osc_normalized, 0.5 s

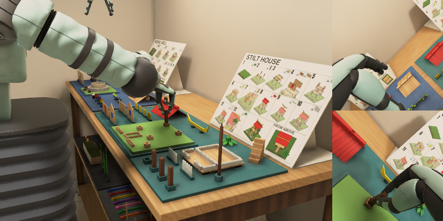R 510 54 77, 4 -1 -100, 100 -2 4, 0, tips 14 31 104, 13 49 105, 6 38 53. L 375 417 410, -1 0 -100, -100 0 1, 81, tips 13 10 103, 18 -89 104, 3 -90 105. Base. Camera 77 -902 388, 40 87 -28, 91 -41 0

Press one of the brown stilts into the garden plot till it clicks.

[-0.001, -0.002, 0.016, 0.000, 0.000, 0.000, 1.00, -0.006, -0.017, 0.003, -0.005, 0.016, 0.003, 0.000, -0.008, 0.018, -0.002, -0.002, 0.001, 0.000, 0.000, 0.000, -1.00, 0.000, 0.000, 0.000, 0.000, 0.000, 0.000, 0.000, 0.000, 0.000, 0.000, 0.000, 0.000]
